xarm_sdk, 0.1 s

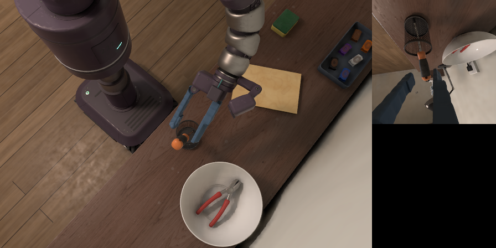R 568 -65 179, 15 -81 -57, 99 16 3, 59. Camera 675 -233 1036, -17 20 -96, 75 66 1
arm.set_servo_cartesian([567.7, -64.7, 178.7, 177.2, 55.4, 96.9])
arm.set_gripper_position(431)

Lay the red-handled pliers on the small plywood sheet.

arm.set_servo_cartesian([593.5, -62.7, 191.4, 173.5, 47.6, 93.5])
